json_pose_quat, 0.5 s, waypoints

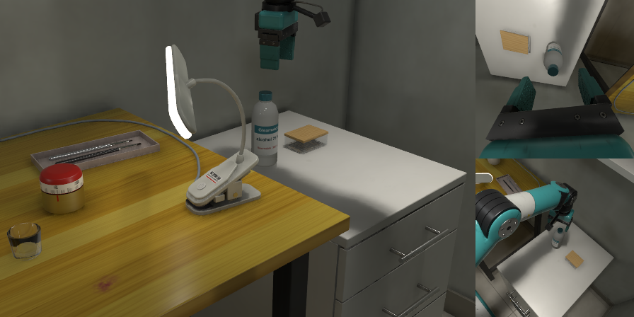R 818 -74 251, 0 0 -100, -40 92 0, 76. Camera -65 829 588, 68 -61 -41, -67 -75 0
{"arm": {"position": [0.818, -0.074, 0.251], "rotation": [0.002, -0.202, 0.979, 0.000], "gripper": 0.076}}

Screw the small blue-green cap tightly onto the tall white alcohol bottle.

{"arm": {"position": [0.811, -0.074, 0.254], "rotation": [0.001, -0.201, 0.980, 0.000]}}
